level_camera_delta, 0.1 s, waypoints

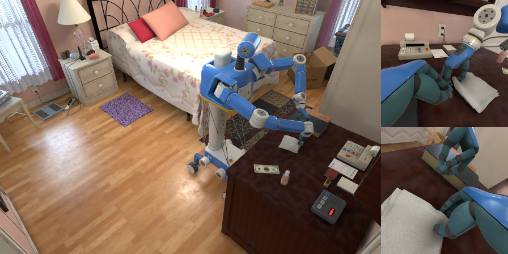R 757 1275 1288, -12 99 -1, 69 9 72, 29, tips 15 24 124, 21 69 125, 4 68 125. L 757 1215 1391, -52 70 -50, -69 0 72, 0, tips 14 -39 124, 21 -48 125, 4 -49 125. Base. Camera 2121, -1 66 76, 100 2 0

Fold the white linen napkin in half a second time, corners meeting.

R499501499500500500494t500503501i500496501m500497501 L500500500t500496499i500499500m500500500 B500500500
